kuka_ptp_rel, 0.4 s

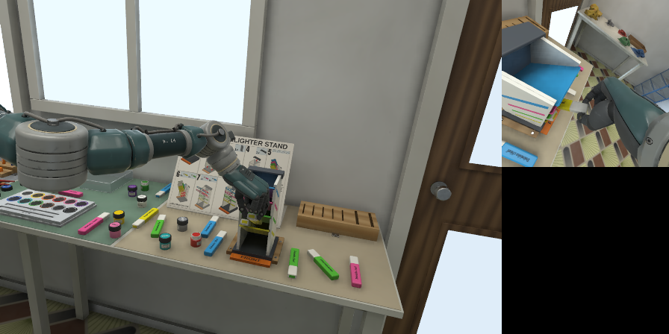R joints 108 110 -109 84 50 -67 75, 294 -756 169, 13 -2 -99, 2 -100 2, 9, tips 15 30 124, 15 65 125, 6 45 63, -10 43 56, -22 42 51. Torso joints 711. Base. Camera -435 -905 542, 93 21 -32, 24 -97 8

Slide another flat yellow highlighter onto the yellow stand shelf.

PTP_REL {A1 -1.15, A2 -4.86, A3 -5.47, A4 -2.75, A5 0.45, A6 3.75, A7 5.82}
GRIP(0.0)
SET_thumb({thumb_x -1.9, thumb_y -10.0, thumb_z 3.9})
SET_index({index_x -1.2, index_y 9.5, index_z 4.1})
